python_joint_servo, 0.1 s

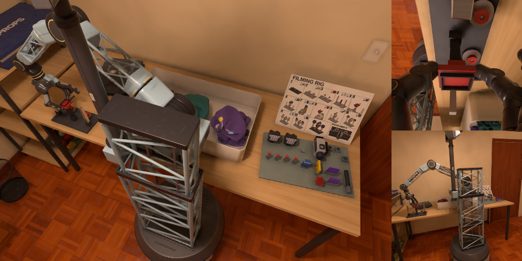R joints -79 57 10 73 -12 68 92, 150 736 151, 2 -30 -95, 100 -1 3, 48, tips 0 -37 175, 30 95 176, 0 34 178, -30 94 176. Torso joints 580. Base. Camera -507 -310 1181, 57 22 -79, 36 -93 0
arm.servo_j([-1.372, 0.996, 0.170, 1.278, -0.206, 1.184, 1.610])
arm.gripper.move(0.048)
arm.move_thumb(0.000, -0.037, 0.175)
arm.move_index(0.030, 0.095, 0.176)
arm.move_middle(0.000, 0.034, 0.178)
arm.move_ring(-0.030, 0.094, 0.176)
torso.move(0.580)
base.move(0.000, 0.000, 0.000)

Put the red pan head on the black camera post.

arm.servo_j([-1.372, 0.999, 0.170, 1.276, -0.206, 1.183, 1.609])
arm.gripper.move(0.033)
arm.move_thumb(0.000, -0.012, 0.167)
arm.move_index(0.030, 0.094, 0.176)
arm.move_middle(0.000, -0.002, 0.164)
arm.move_ring(-0.030, 0.095, 0.176)
